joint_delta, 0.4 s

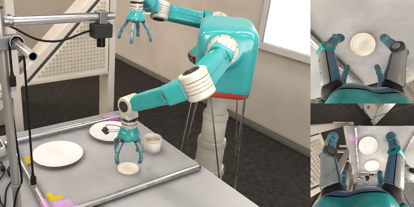R joints 100 10 -47 69 88 -115 -9, 415 58 427, 0 0 -100, 0 100 0, 126, tips 0 -73 123, 72 0 123, 0 72 123, -72 0 123. L joints 26 86 -55 109 -102 61 3, 335 478 69, 0 -1 -100, 88 -47 1, 104, tips 0 58 124, 58 0 123, 0 -59 123, -58 0 124. Torso joints 472. Camera 97 1638 792, 12 -91 -39, -99 -16 7

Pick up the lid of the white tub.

L482445479458450476507499t500500500i500500500m500500500r500500500
